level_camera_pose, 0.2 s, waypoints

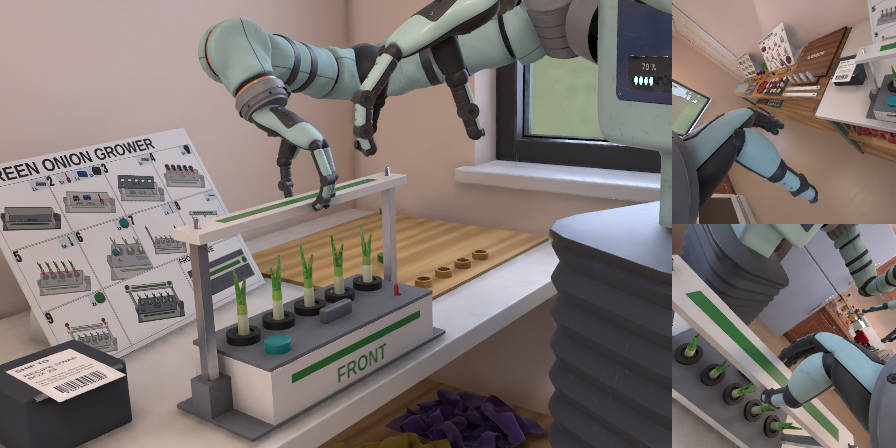R -46 200 924, -1 100 -2, 75 -1 -66, 40, tips 13 11 105, 20 63 106, 6 63 106. L 65 86 623, 0 100 0, 93 0 38, 81, tips 13 10 103, 18 -89 104, 3 -90 105. Base. Camera 421, -1 25 97, 100 5 0
R489550481499600498575499434040t500500500i500500500m500500500 L516522406500600500593500538081t500500500i500500500m500500500 B500500500

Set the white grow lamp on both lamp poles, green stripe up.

R489550481500600498575498434045t500497500i500504500m500503500 B499499501
